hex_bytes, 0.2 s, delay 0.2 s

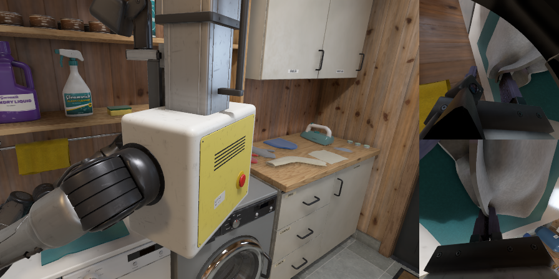R -485 621 763, 26 94 21, 72 -34 60, 5. L -570 571 859, 33 47 82, -18 88 -44, 45. Base. Camera 653, 1 31 95, 100 -4 0

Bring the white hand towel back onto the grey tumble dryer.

800800800800800800EF07FD844819800800800E73800800800
